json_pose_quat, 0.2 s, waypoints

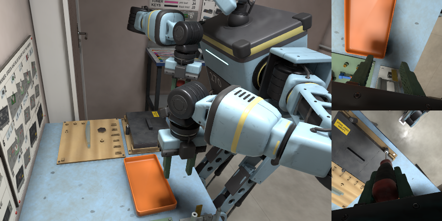R 306 60 1045, 2 2 -100, -82 57 0, 29. L 392 321 959, 0 0 -100, -100 2 0, 50. Base. Camera 599 758 1399, -30 -82 -48, -95 29 9
{"right": {"position": [0.306, 0.060, 1.045], "rotation": [0.014, -0.462, 0.887, 0.006], "gripper": 0.029}, "left": {"position": [0.392, 0.321, 0.959], "rotation": [0.001, 0.702, -0.712, 0.000], "gripper": 0.050}, "base": [0.000, 0.000, 0.000]}

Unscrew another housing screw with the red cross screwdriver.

{"right": {"position": [0.307, 0.058, 1.049], "rotation": [0.009, -0.070, 0.998, 0.000], "gripper": 0.000}, "left": {"position": [0.392, 0.320, 0.960]}, "base": [0.001, -0.001, 0.001]}
